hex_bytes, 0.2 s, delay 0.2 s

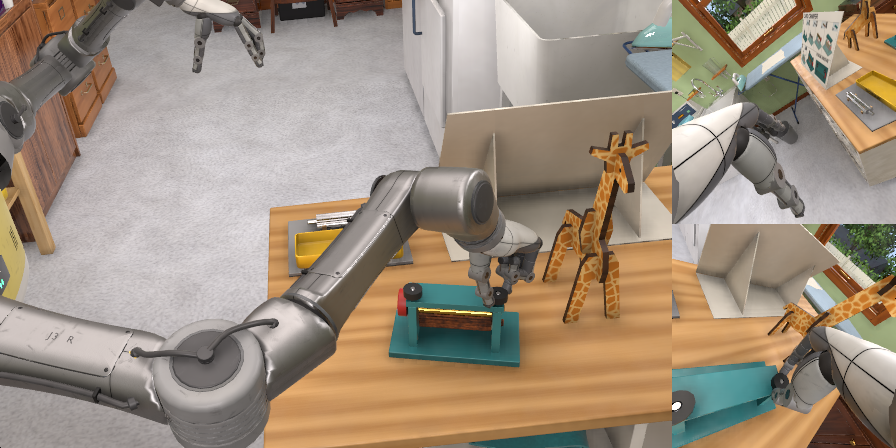R 174 646 778, -1 100 0, 79 1 61, 12, tips 15 30 134, 16 69 135, 7 48 68, -11 46 60. L -256 492 1343, 0 100 0, -98 0 -17, 104, tips 9 10 133, 25 -112 135, 6 -113 135, -11 -113 131. Camera 758, -5 55 83, 100 8 0

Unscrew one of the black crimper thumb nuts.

8057FD7FF7F77F3686FFF800800800800800800800800800800800800801800800800800800000800800800800800800800800800800800800
